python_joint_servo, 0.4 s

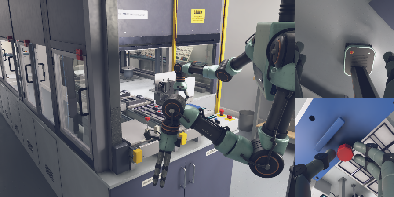R joints 33 44 48 36 -90 -37, 494 -625 286, 0 0 -100, 99 16 0, 29, tips 0 -24 145, 12 22 146, -12 23 146. L joints 2 -2 120 -3 -114 89, 428 230 310, 13 1 -99, 2 -100 0, 126, tips 0 75 145, 12 -74 147, -12 -74 147. Torso joints 931. Base. Camera 278 989 798, 25 -92 -29, -97 -26 0
right.servo_j([0.575, 0.772, 0.845, 0.625, -1.579, -0.641])
right.gripper.move(0.029)
right.move_thumb(0.000, -0.024, 0.145)
right.move_index(0.012, 0.022, 0.146)
right.move_middle(-0.012, 0.023, 0.146)
left.servo_j([0.037, -0.041, 2.092, -0.050, -1.997, 1.561])
left.gripper.move(0.126)
left.move_thumb(0.000, 0.075, 0.145)
left.move_index(0.012, -0.074, 0.147)
left.move_middle(-0.012, -0.074, 0.147)
torso.move(0.931)
base.move(0.000, 0.000, 0.000)

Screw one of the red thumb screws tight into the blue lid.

right.servo_j([0.581, 0.774, 0.832, 0.629, -1.572, -1.506])
right.move_thumb(0.000, -0.023, 0.145)
right.move_middle(-0.012, 0.022, 0.146)
